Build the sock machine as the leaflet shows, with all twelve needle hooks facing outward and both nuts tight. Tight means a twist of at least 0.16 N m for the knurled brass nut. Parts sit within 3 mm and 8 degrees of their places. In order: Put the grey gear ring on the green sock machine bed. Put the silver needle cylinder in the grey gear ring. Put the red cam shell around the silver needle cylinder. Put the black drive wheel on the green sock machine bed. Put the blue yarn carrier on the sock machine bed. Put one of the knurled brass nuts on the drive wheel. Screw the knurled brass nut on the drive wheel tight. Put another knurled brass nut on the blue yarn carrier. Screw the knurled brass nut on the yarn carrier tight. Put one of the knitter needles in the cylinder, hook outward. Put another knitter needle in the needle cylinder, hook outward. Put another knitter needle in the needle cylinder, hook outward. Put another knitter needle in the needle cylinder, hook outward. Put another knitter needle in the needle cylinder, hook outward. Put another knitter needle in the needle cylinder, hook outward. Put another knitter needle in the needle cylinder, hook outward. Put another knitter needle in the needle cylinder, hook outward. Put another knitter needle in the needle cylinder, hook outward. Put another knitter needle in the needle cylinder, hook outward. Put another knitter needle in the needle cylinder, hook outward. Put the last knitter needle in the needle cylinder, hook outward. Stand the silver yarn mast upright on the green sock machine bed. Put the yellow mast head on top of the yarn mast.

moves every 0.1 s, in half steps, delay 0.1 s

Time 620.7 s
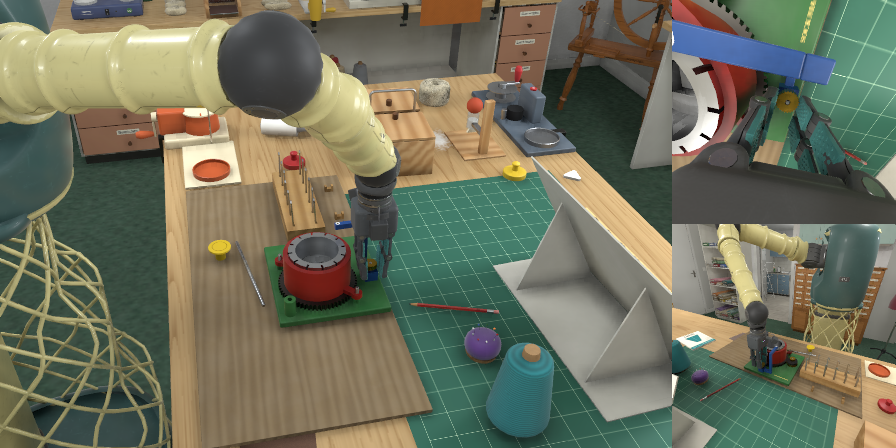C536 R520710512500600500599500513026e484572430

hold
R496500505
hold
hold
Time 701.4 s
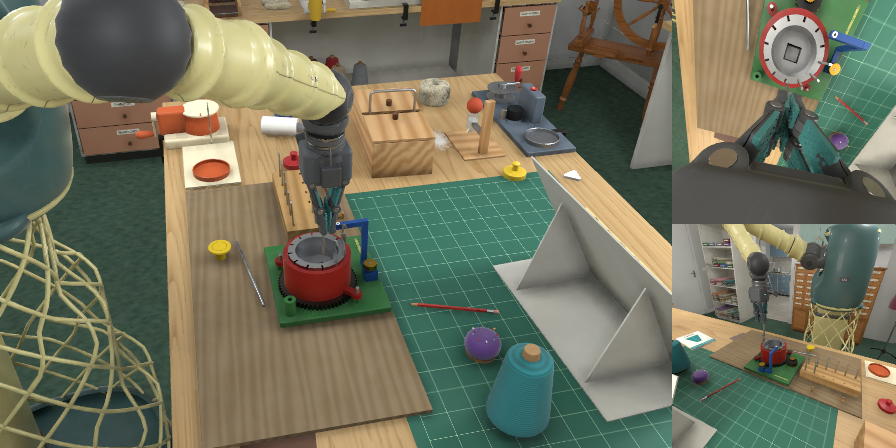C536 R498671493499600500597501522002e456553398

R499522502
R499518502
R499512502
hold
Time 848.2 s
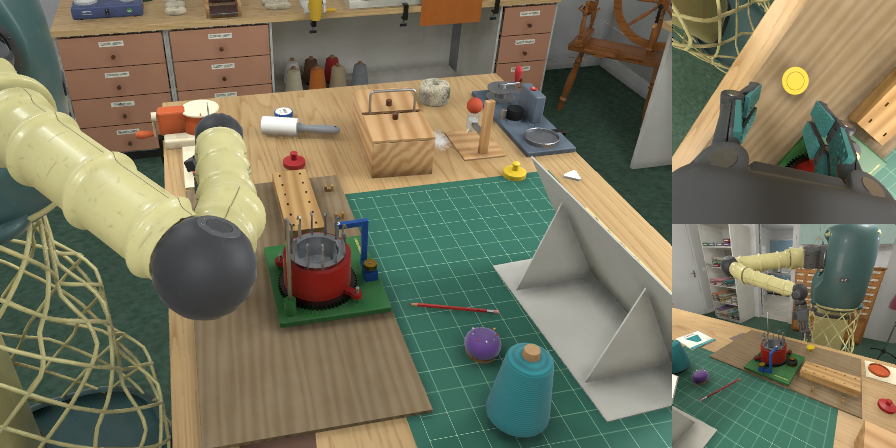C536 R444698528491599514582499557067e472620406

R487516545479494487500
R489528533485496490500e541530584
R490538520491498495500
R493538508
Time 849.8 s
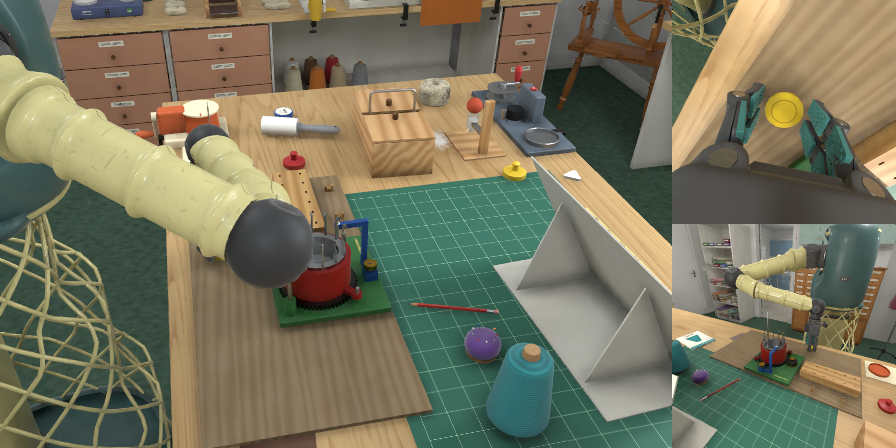C536 R441717536500600499580501560059e481632426

hold
hold
R499500502500500500460
R499500502500500500460
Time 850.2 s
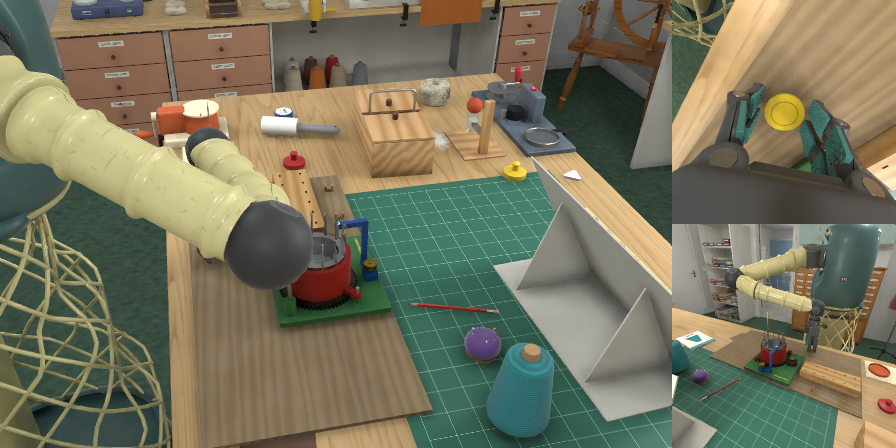C536 R441717536500600499580501560059e481632426

R500500500500500500460
R500500500500500500490
R500500500500500500490
R499500502500500500490
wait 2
R500500500
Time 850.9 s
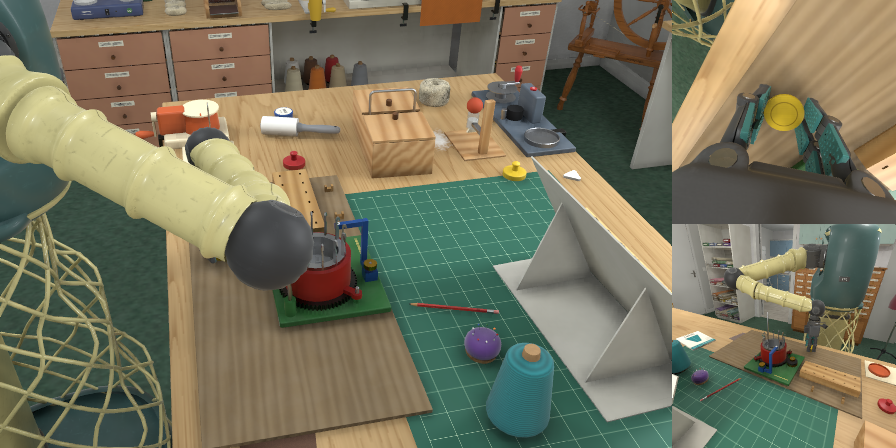C536 R441718536500600500580501560045e481632426

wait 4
R502484501
R502466501
R503450500e504478493
R506438500
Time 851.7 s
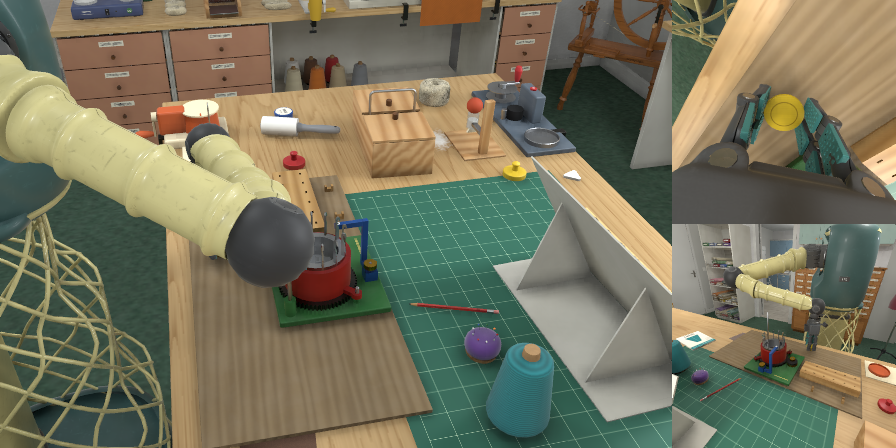C536 R442714536500600500580500560045e481630426

R514436496
R524438494
R529442488e493464472
R533444487
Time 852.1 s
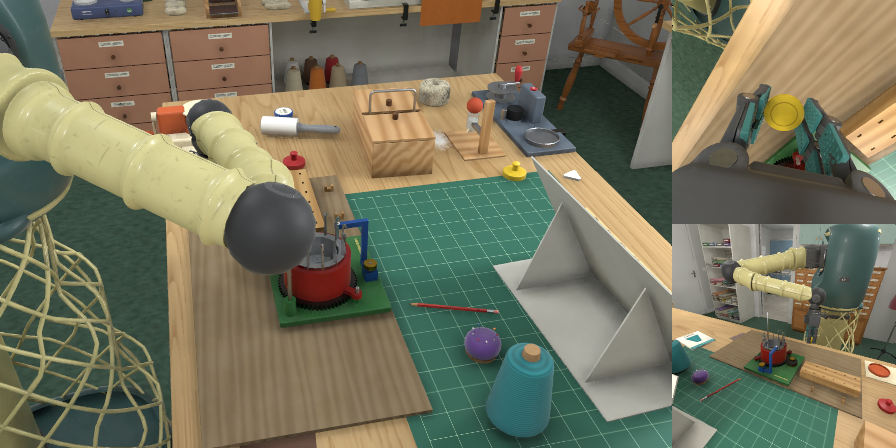C536 R445701535500600500580500560045e481622423

R534444485
R535444488
R535444488e488468471
R534444485
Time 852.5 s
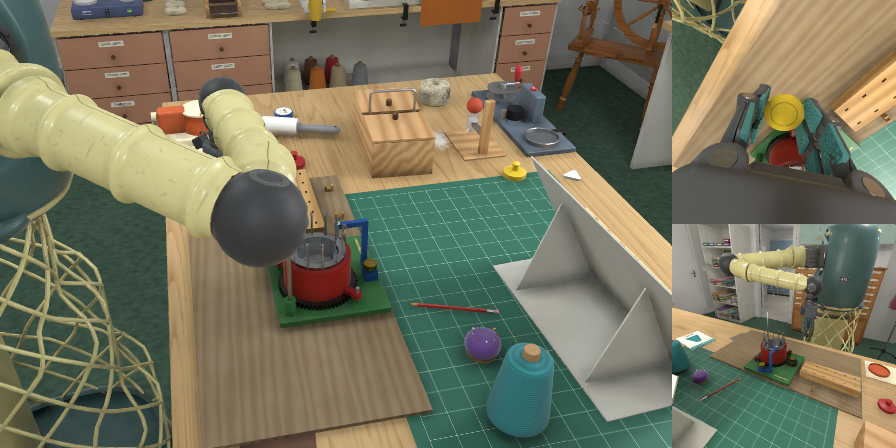C536 R453687532500600500580500560045e478613415

R533446481
R531448480
R531450477e479476466
R531450471
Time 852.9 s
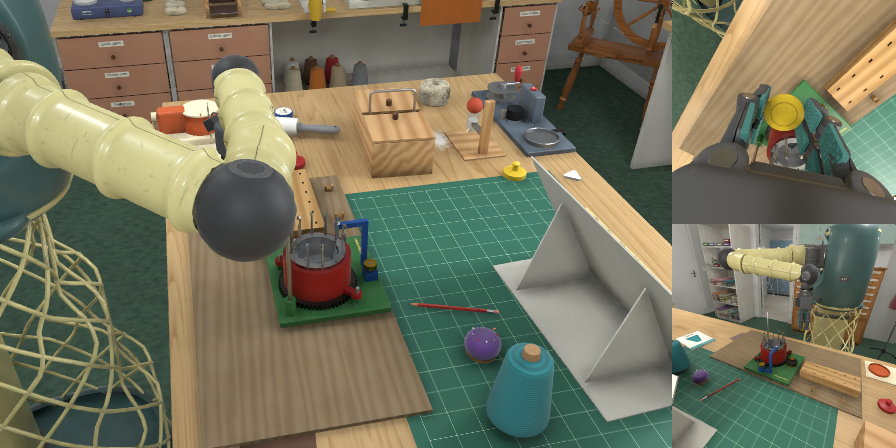C536 R460675528500600500580500560045e475606408

R529452464
R527454460
R526456459
R525456456e462488453
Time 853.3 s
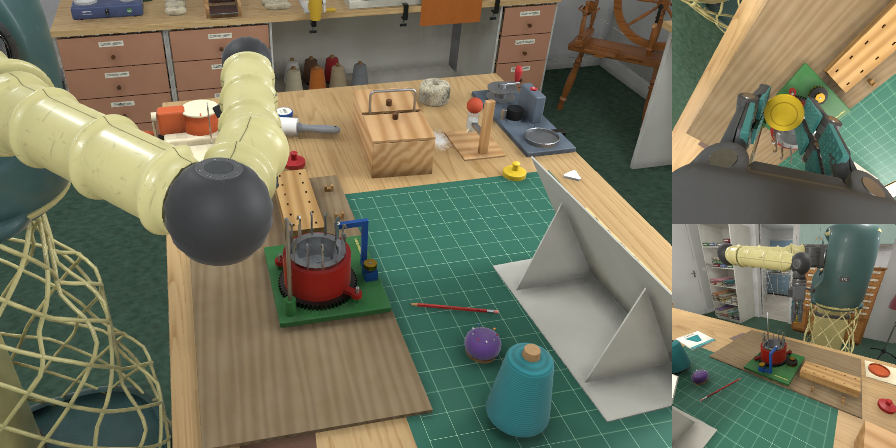C536 R466666521500600500580500560045e470602401

R524458455
R524460455
R527462454
R525466453
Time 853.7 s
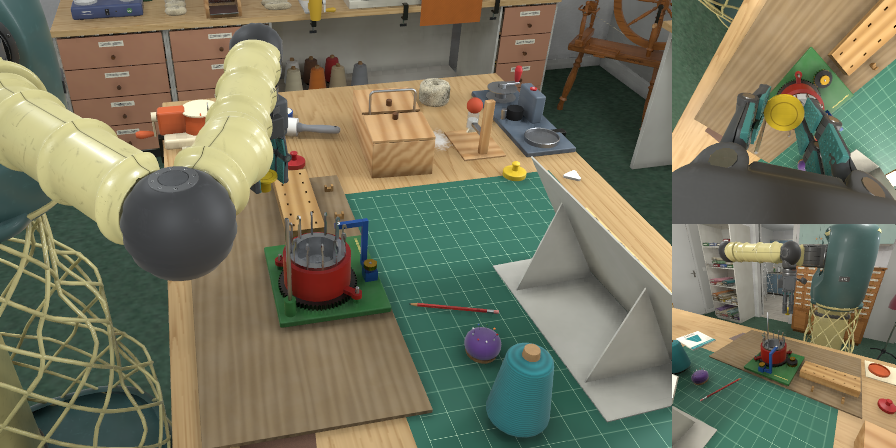C536 R472656509500600500580500560045e459598389

R526474449
R528484444e455504458
R527494442
R528500444
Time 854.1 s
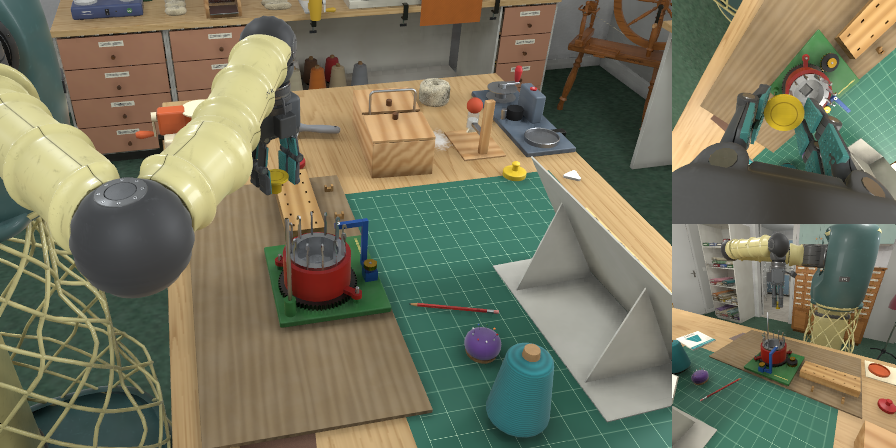C536 R477652499500600500580500560045e451598382

R523500456
R515500471
R508504485
R501508496
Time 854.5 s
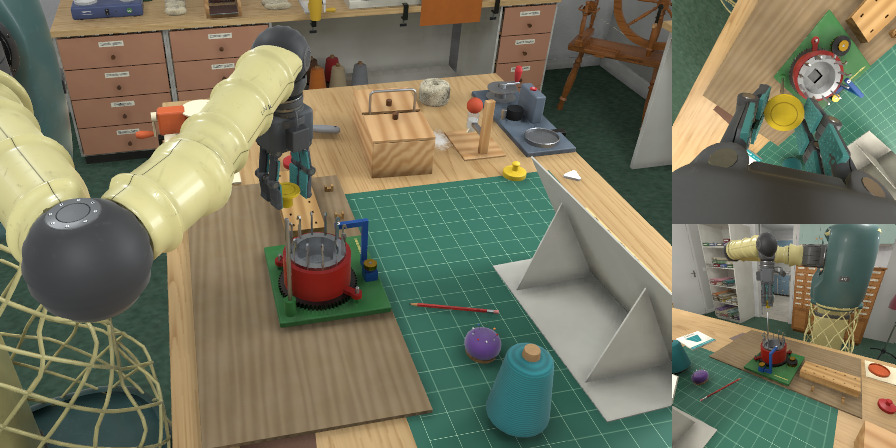C536 R482652489500600500580501560045e443598375

R499510502
R497514503
R497514503
R499514502
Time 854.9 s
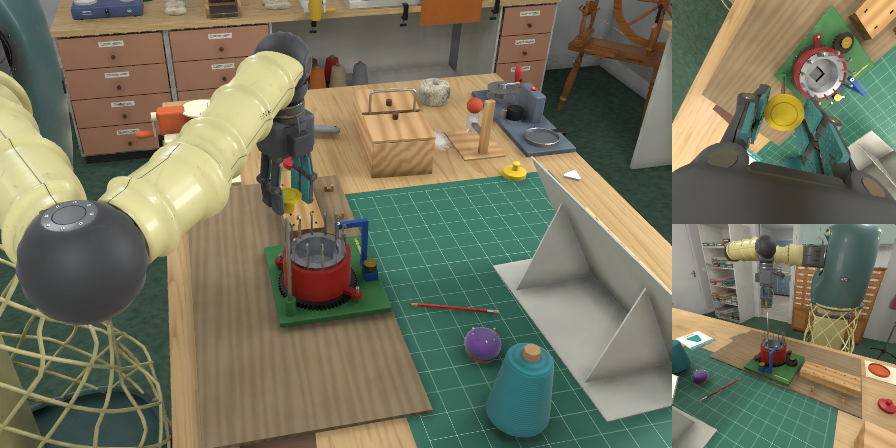C536 R482655489500600500580501560045e443598375

R500510500
R500506500
R499502502
hold
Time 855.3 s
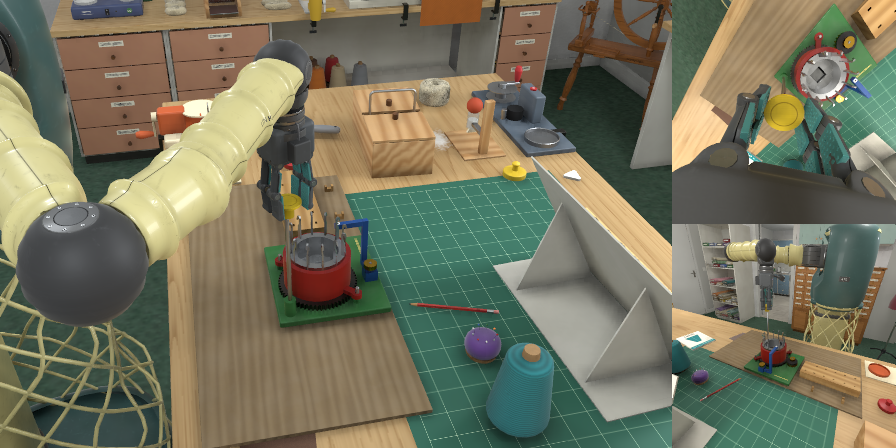C536 R482657488500600499580501560045e443599375

hold
hold
R496502502
R495504503
R496504502
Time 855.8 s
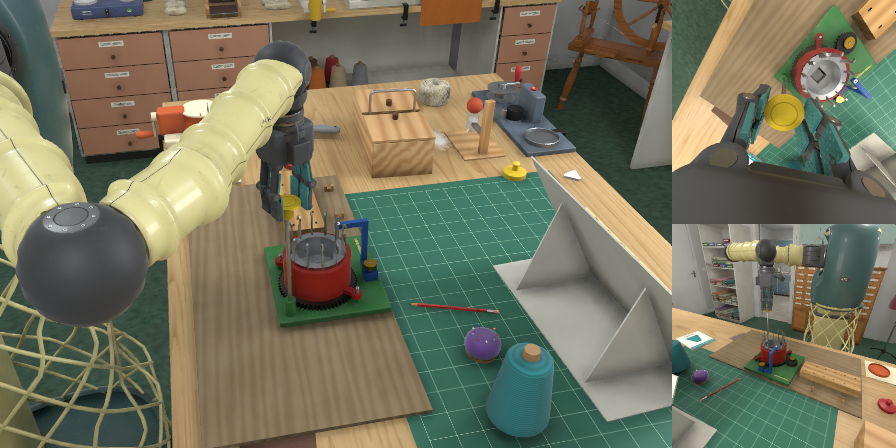C536 R481657489500600500580501560045e443599375

R499504502
hold
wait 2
R499500502
R499502502
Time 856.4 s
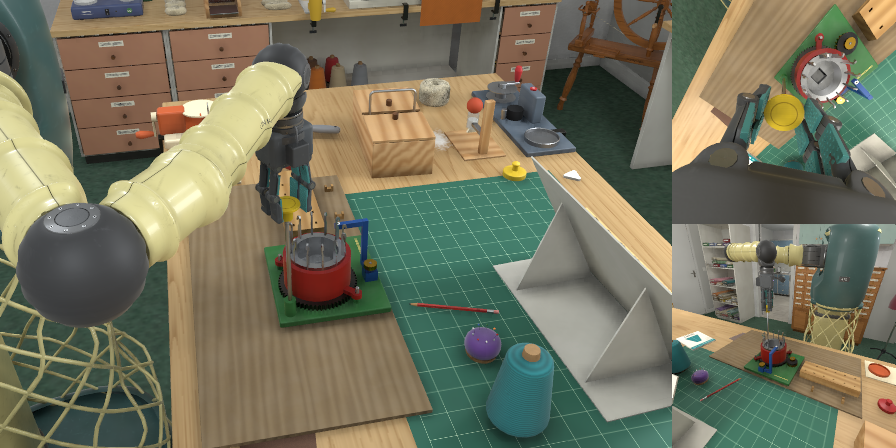C536 R481658489500600500580501560045e443599375

R500506500
R500508500
hold
hold
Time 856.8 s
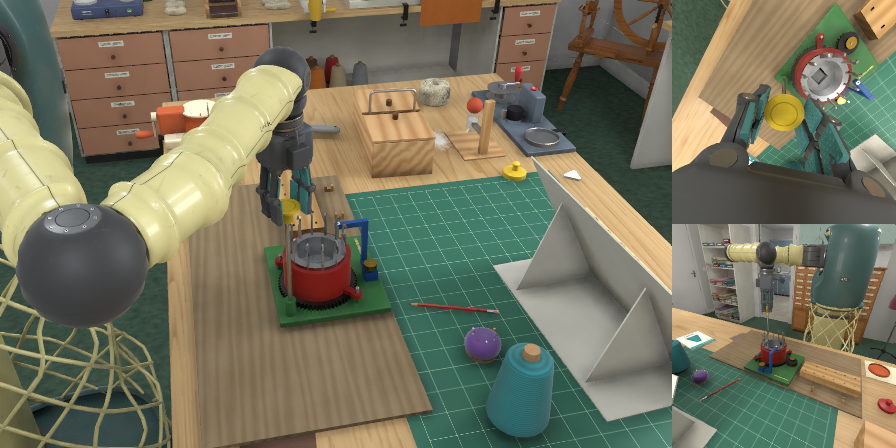C536 R482659489500600500580501560045e443599375

hold
R499504502
R499510502
R499512502
R499510502
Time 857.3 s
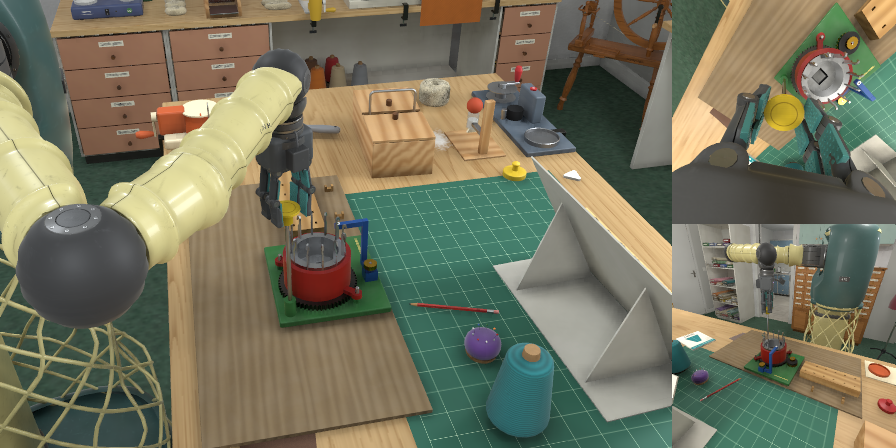C536 R481660489500600499580501560045e443599375

R499506502
hold
hold
R499504502
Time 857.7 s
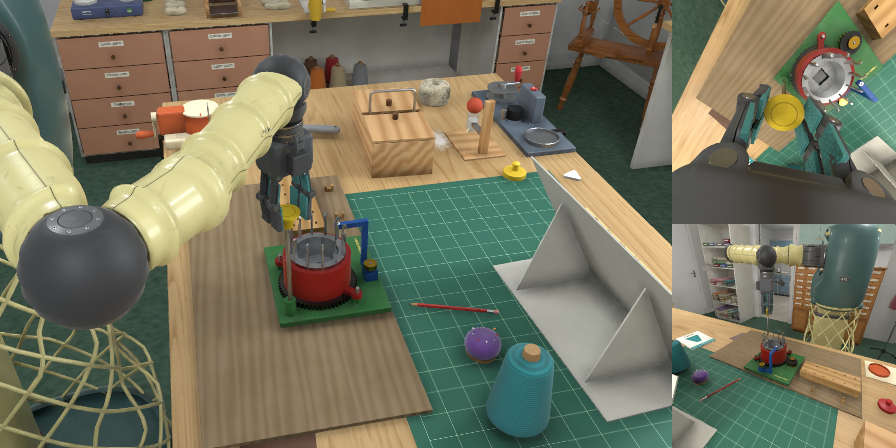C536 R481662489500600499580501560045e443600375

R499506502
R499504502
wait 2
R500504500
R500508500
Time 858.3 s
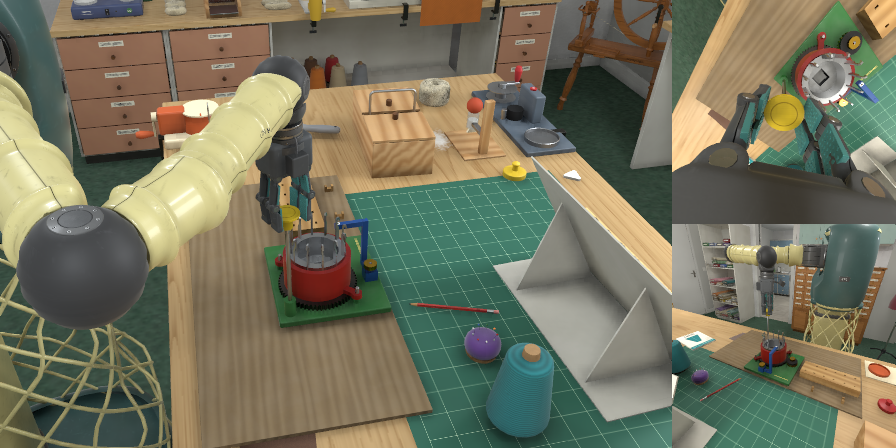C536 R481663489500600500580500560045e443600375

hold
R499510502
R500512500
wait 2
R500506500
R500500500500500500525
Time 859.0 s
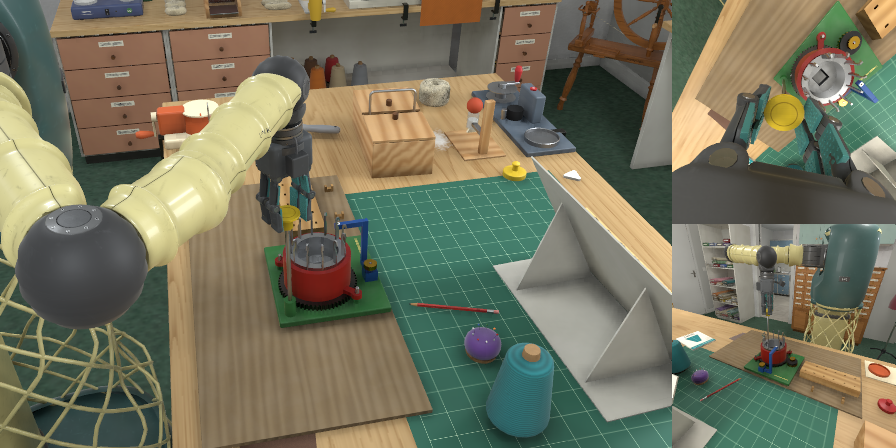C536 R481663489500600500580500560045e443600375

hold
hold
hold
hold
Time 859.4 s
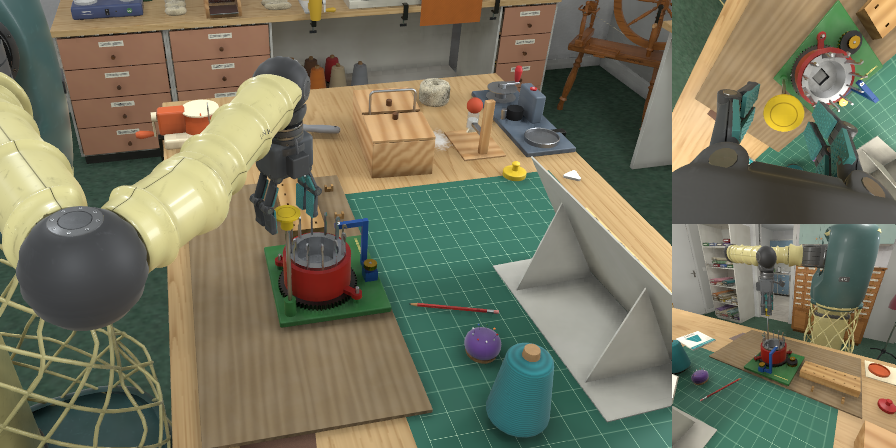C536 R481663489500600500580500560070e443600375

hold
R499498502
R499488502
R499474502
R499460502
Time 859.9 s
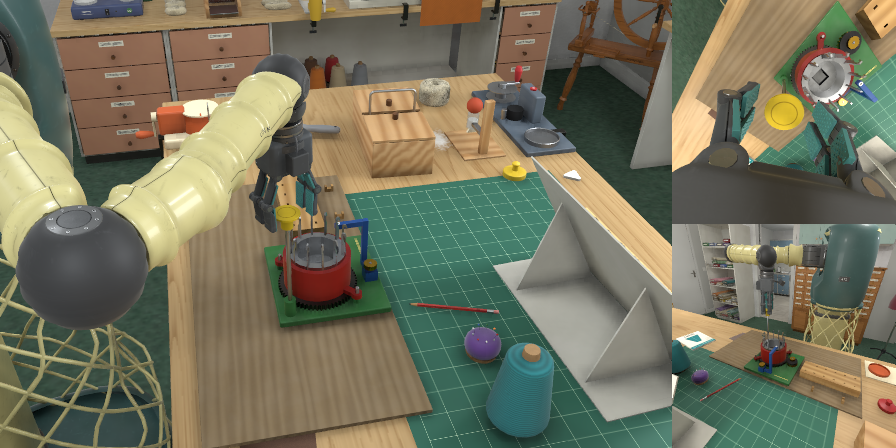C536 R481660489500600500580500560070e443599375

R499452502e500498500
R501454498
R507462492
R512458486
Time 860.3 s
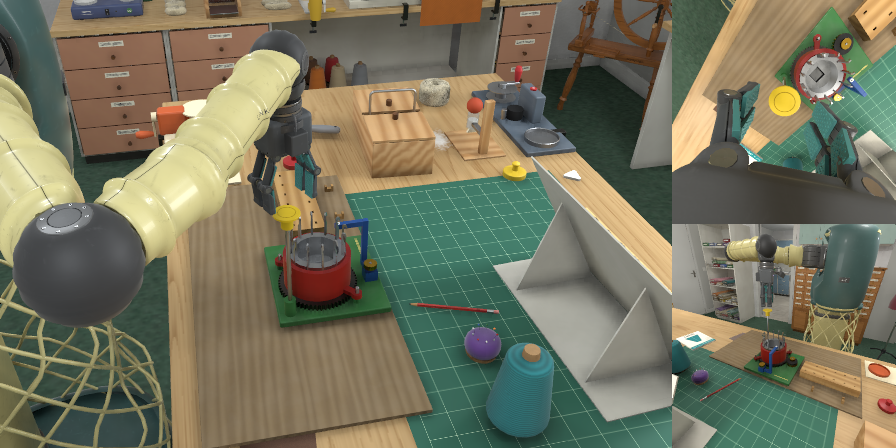C536 R482651488500600500580500560070e442598375

R517452480
R524452473
R529460464
R530464460
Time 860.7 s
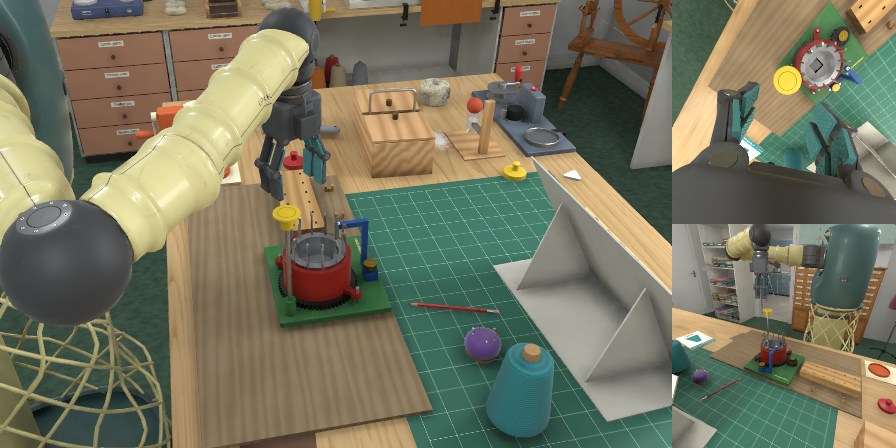C536 R486642483500600500580500560070e440597373

R531466461
R525472469
R516482479
R507490492
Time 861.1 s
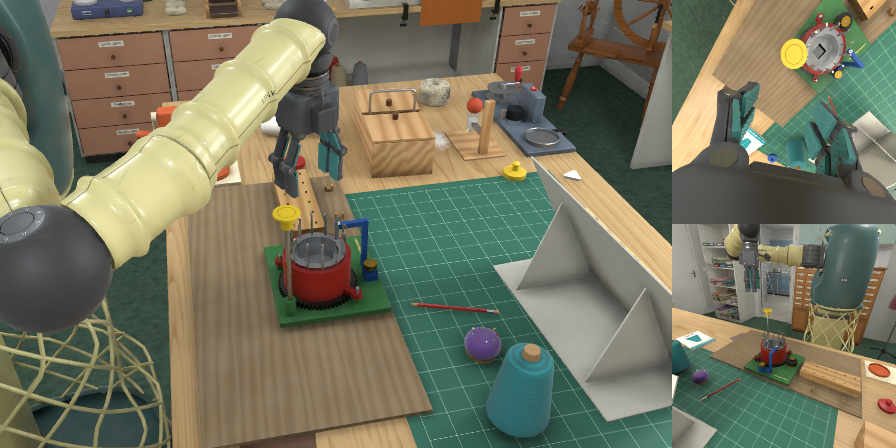C536 R492635475500600500580500560070e435596371

R501496498
hold
hold
hold
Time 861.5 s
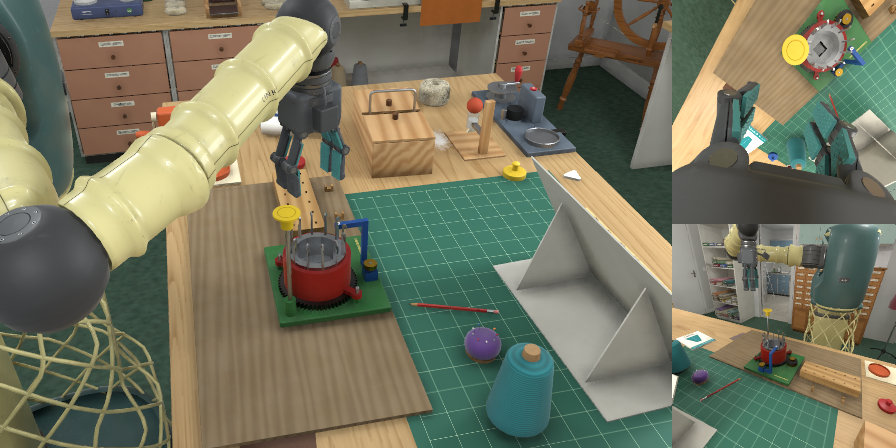C536 R493635474500600500580500560070e435596370

hold
hold
hold
hold
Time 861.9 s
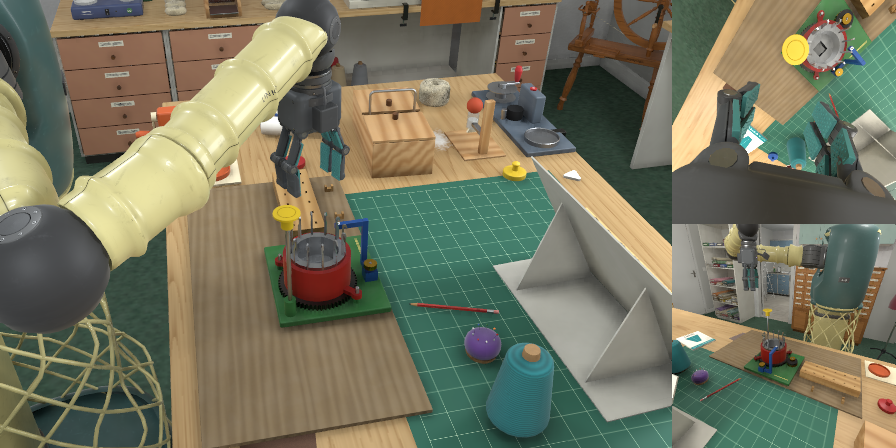C536 R493635474500600500580500560070e435596371

hold
hold
hold
hold
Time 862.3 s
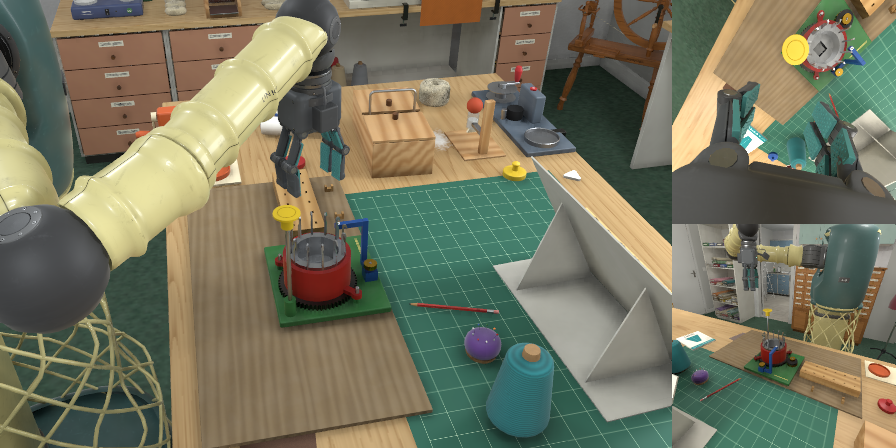C536 R493635474500600500580500560070e435596371

done
